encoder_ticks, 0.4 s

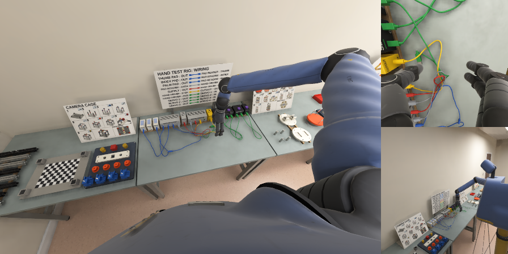R joints 89 51 -115 107 -66 -7 -29, 668 -337 107, -3 0 -100, -99 11 3, 100, tips 0 -62 177, 15 61 178, -15 60 178. Torso joints 873. Base. Head -12 52. Camera 130 -24 881, 60 -12 -79, -21 -98 0
3057,2623,734,3264,1301,1967,1716,100,0,-62,177,15,61,178,-15,60,178,873,0,0,2048,1912,2639

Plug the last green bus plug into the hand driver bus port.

3019,2591,716,3220,1338,1961,1637,152,0,-91,177,15,88,179,-15,88,179,875,0,0,2048,1912,2639
